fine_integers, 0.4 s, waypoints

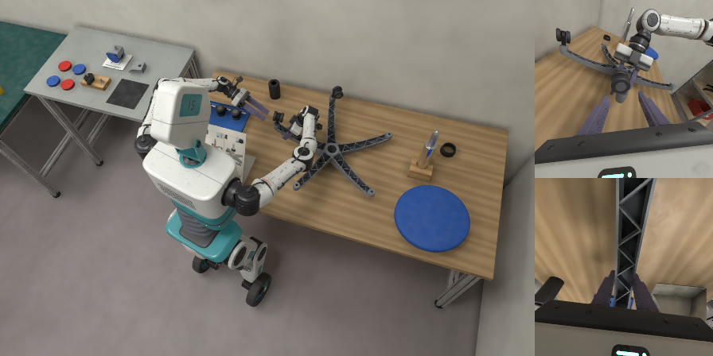R 597 -60 91, -6 49 -87, -99 -12 0, 38. L 584 53 196, 6 -88 -47, -83 -31 47, 66. Base. Camera -418 -763 1806, 38 33 -87, 53 -84 -9
59746,-6041,9135,-20517,18228,5482,3795,58380,5273,19567,18939,-9576,6581,6633,0,0,0

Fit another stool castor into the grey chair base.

59718,-5570,6768,-21009,18844,4497,2788,58072,7085,19013,18208,-12870,7845,6633,-2,-1,0
